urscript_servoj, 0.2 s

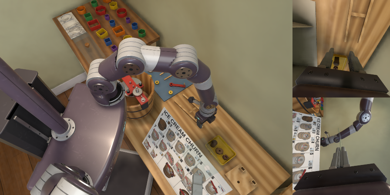R joints 15 42 34 82 -107 -97 111, 441 -71 394, -5 100 0, 0 0 100, 3. L joints 10 50 37 72 4 17 -56, 482 258 120, 7 -1 -100, 68 74 4, 47. Torso joints 826. Base. Camera 354 -193 1078, -17 49 -86, 97 22 -8
servoj([0.2634, 0.7306, 0.5889, 1.4326, -1.8614, -1.6876, 1.9452]) # right
rq_move(246) # right
servoj([0.1744, 0.8771, 0.6412, 1.2605, 0.0664, 0.2943, -0.9824]) # left
rq_move(127) # left
set_torso([0.826])
set_base([0.000, 0.000, 0.0000])

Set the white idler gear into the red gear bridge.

servoj([0.2631, 0.7299, 0.5894, 1.4335, -1.8603, -1.6877, 1.9442]) # right
rq_move(255) # right
servoj([0.3263, 0.8105, 0.7081, 1.3490, 0.1089, 0.2262, -1.1070]) # left
set_base([0.000, 0.000, -0.0001])
